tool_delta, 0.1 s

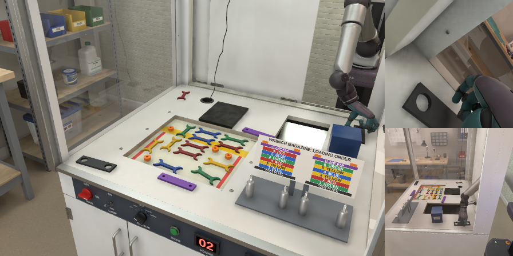R 696 684 1196, -4 98 -21, 92 -5 -39, 32, tips 15 14 109, 15 80 109, 6 43 74, -10 40 66, -21 39 60. Base. Camera 693, 0 49 87, 100 -1 0

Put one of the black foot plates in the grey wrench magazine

R504499515500500500501t500500500i500500500m500500499r500500500l500500500 B500500500
